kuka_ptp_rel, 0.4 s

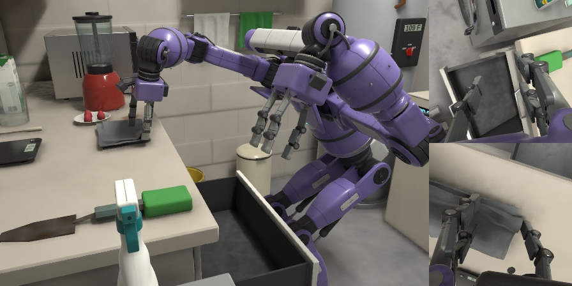R joints 147 33 -88 62 -82 97 55, 713 70 966, 17 -16 -97, -4 98 -17, 76. L joints 13 90 72 107 85 -112 -76, 484 522 1047, 45 13 -88, 89 -3 45, 56. Torso joints 237. Camera 805 1123 1327, -28 -88 -38, -95 30 -2

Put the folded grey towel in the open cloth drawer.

R: PTP_REL {A1 0.68, A2 -1.04, A3 0.23, A4 -2.73, A5 0.11, A6 0.90, A7 -1.56}
